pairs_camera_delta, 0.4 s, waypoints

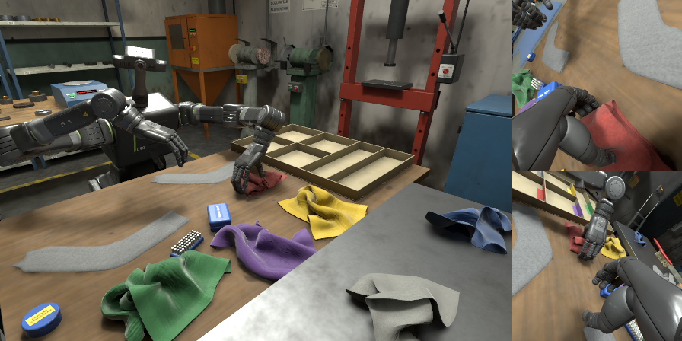R -247 -24 870, 16 89 42, 98 -18 3, 45, tips 15 16 124, 21 77 126, 4 77 126, -13 78 122, -28 80 109. L -17 44 985, 16 91 39, 86 -32 40, 78, tips 15 0 125, 21 -93 125, 4 -93 126, -13 -93 121, -27 -91 108. Base. Camera 1272, -2 -91 -42

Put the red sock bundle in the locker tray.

R: position x=+0 y=+0 z=+0 rotation rx=+0.0 ry=+0.0 rz=+0.1 grip=+1 thumb thumb_x=+0 thumb_y=+0 thumb_z=+1 index index_x=+0 index_y=+0 index_z=+0 middle middle_x=+0 middle_y=+0 middle_z=+0 ring ring_x=+0 ring_y=+0 ring_z=+0 little little_x=+0 little_y=-1 little_z=+0 | L: position x=+6 y=+2 z=+4 rotation rx=+1.0 ry=-0.9 rz=-0.9 grip=-35 thumb thumb_x=+2 thumb_y=-30 thumb_z=-2 index index_x=-1 index_y=+18 index_z=+0 middle middle_x=+0 middle_y=+11 middle_z=-1 ring ring_x=+0 ring_y=+9 ring_z=+0 little little_x=-1 little_y=+5 little_z=+0 | base forward=+0 left=+0 turn_left=+0.0
